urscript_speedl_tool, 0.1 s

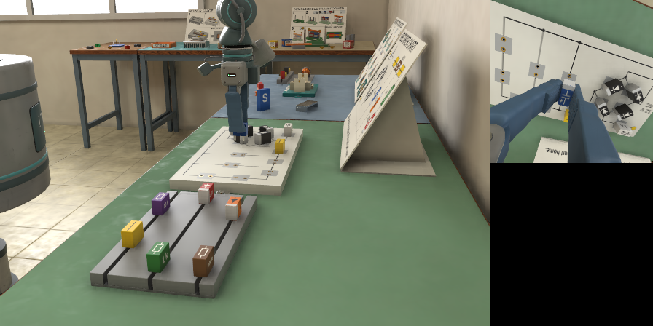R -18 275 1061, 1 100 1, 20 -1 98, 17. Base. Camera 356, -1 32 95, 100 2 0

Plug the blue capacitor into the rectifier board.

speedl(in_tool([0.006, 0.007, 0.053, 0.00, 0.00, 0.00]), a=5)
rq_move(255)
set_base([0.000, 0.000, 0.00])
